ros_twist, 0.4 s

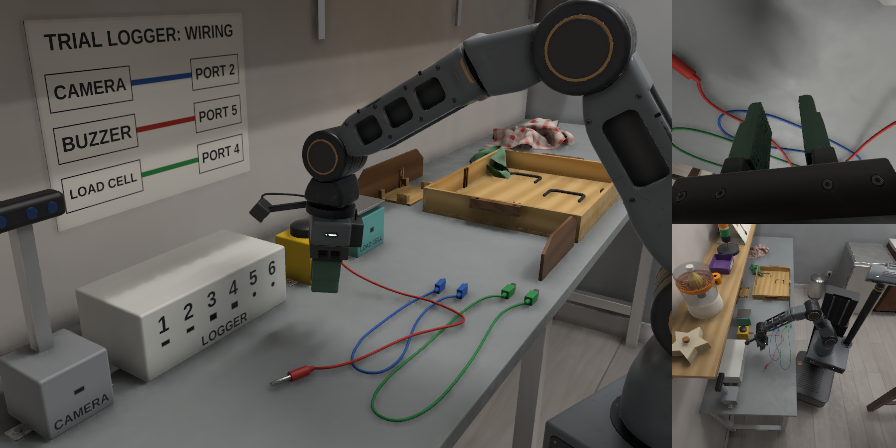R 281 -427 90, 8 -4 -100, -53 -85 -1, 28. Base. Camera 753 266 481, -54 -77 -34, -81 58 0

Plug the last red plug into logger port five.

twist: {linear: {x: 0.172, y: 0.156, z: -0.032}, angular: {x: -0.03, y: -0.03, z: 1.03}}
gripper: {position: 0.028}
cmd_vel: {linear: {x: 0.000, y: 0.000}, angular: {z: 0.000}}
